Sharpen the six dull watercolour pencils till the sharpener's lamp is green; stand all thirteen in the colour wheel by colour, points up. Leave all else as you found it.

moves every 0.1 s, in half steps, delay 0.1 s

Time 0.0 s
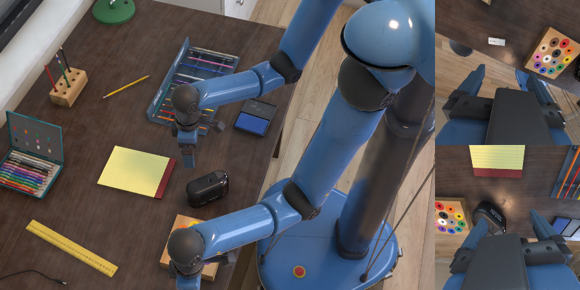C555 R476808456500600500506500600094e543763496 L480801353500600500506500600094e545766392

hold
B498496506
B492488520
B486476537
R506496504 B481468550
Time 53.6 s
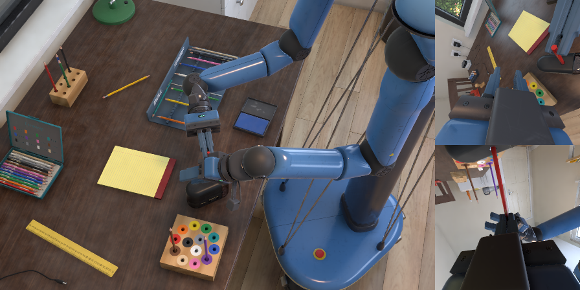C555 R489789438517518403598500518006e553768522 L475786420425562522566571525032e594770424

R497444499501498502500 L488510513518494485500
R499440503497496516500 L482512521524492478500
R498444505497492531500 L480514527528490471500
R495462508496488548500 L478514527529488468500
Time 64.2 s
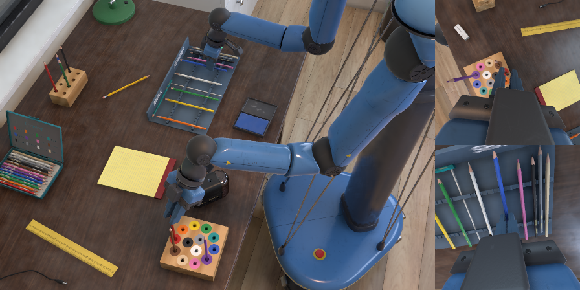C555 R489831565483598506533500594006e572770530 L465799400462587468435500576015e565766422

R496430431469510507500 L520458525492532501500
R488440398455514510500 L515470524489546498500
R485446384448516510500 L509478520485552499500
R486444381447516507500 L506486517484552502500
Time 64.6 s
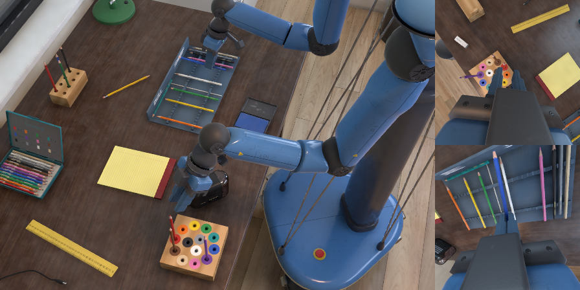C555 R487817545476595480541529587006e575770529 L468792405452584474462507592031e572768423

R489438383448516502500 L504490516482552504500
R494432385447518496500 L503490514482552504500
R496430386447518490500 L503492514482552504500
R501432387450516485500 L503492514481552507500
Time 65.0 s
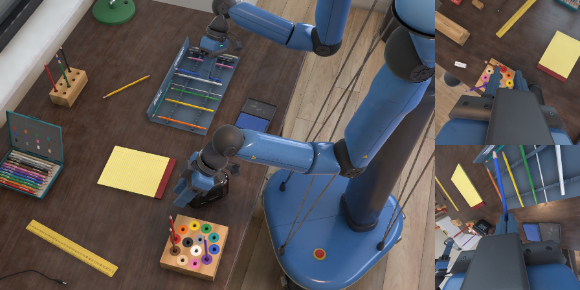C555 R485802520473582450552557564006e576770529 L469790408441579484501520598032e579769423

R503434386452516479500 L503494514479552508500
R504440383455514472500 L503494514477550508500
R501450382457512465500 L505494513478548510500
R501462382459510460500 L505494513478548510500
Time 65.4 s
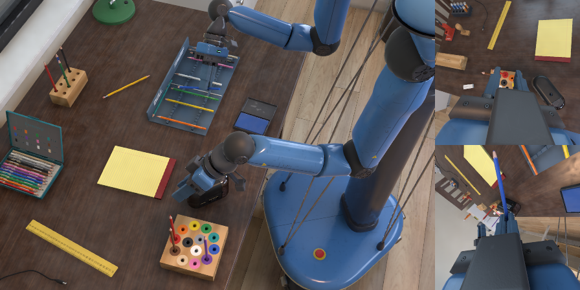C555 R486790495481567428570561537006e574770530 L470788411432574496535536586032e585770423

R502468380460508455500 L503492514476548511500
R504476379463506452500 L506494515475546513500
R506484378465502451500 L508494516475546513500
R510490381467498450500 L510492516473544514500
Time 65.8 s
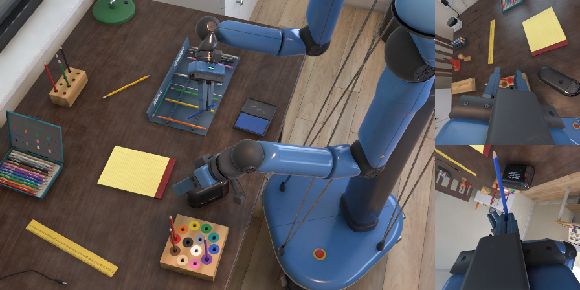C555 R486785468498548412589540520006e566770529 L472787414427568508557555561032e590770423

R513496384469496450500 L511492517474544516500
R511498391469496452500 L511496519475540513500
R508498405473498457500 L513496517479532512500
R503496428481498465500 L510496516484522508500
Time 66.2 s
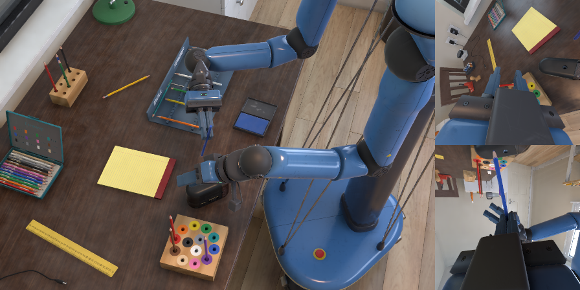C555 R489784445515526404598511518006e557768525 L474786418424562519564570531032e594770424

R502496454487500477500 L507498512489514506500
R502498476493500488500 L505498507495508504500
R501500491498500494500 L503498501498504501500
hold
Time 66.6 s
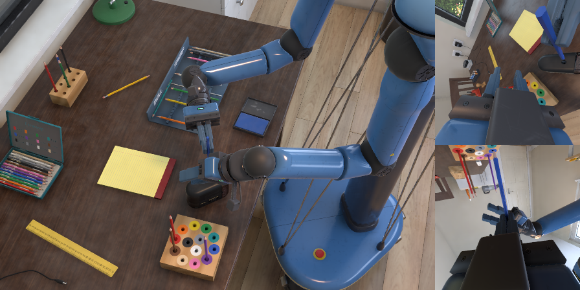C555 R489783438518518403598500518006e554768523 L475786420424561521564573522032e595770424

hold
hold
R500498500
hold
hold
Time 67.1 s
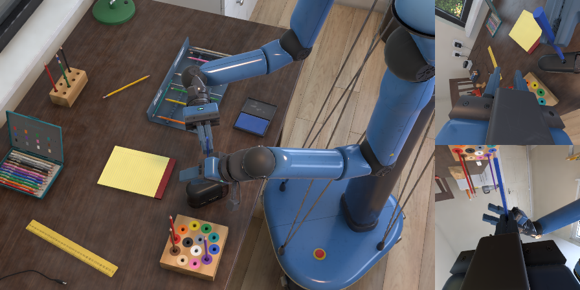C555 R489783438518518403598500518006e554768523 L475786420424561521565573522032e595770424

hold
R500512500
R499524498
R499532498
R500538500
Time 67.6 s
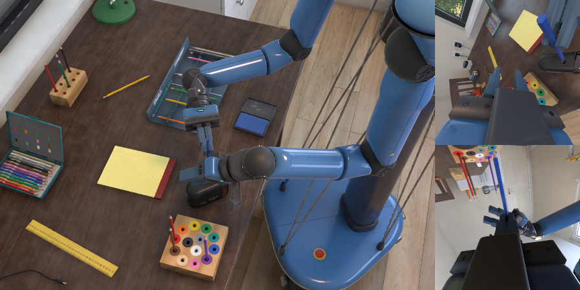C555 R489787438518518403598500518006e553767522 L475786420424561521565573522032e595770424

R502542499
R500540500
R500536500
R500532500
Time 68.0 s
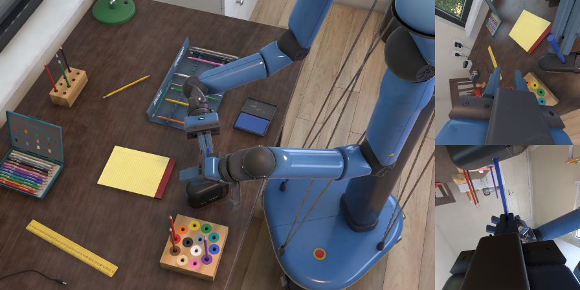C555 R489796438518518403598500518006e552767522 L475785420424561521565573522032e595770424

R500526500
R501518502
hold
R501504502
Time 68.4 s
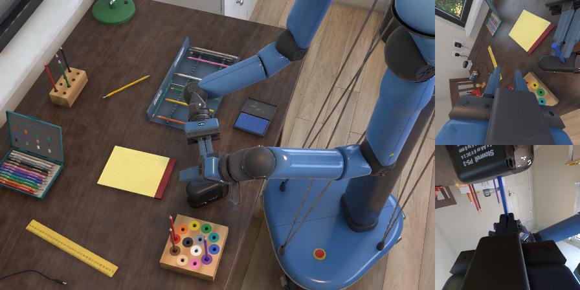C555 R489800438518517403598500518006e551767521 L475785420424561521565573522032e595770424

hold
hold
hold
hold
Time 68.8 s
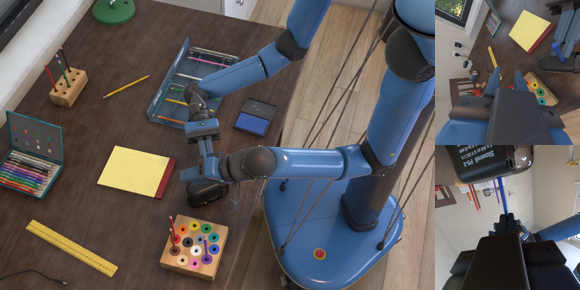C555 R489800438518517403598500518006e550767521 L475785420424561521565573522032e595770424

hold
hold
hold
hold
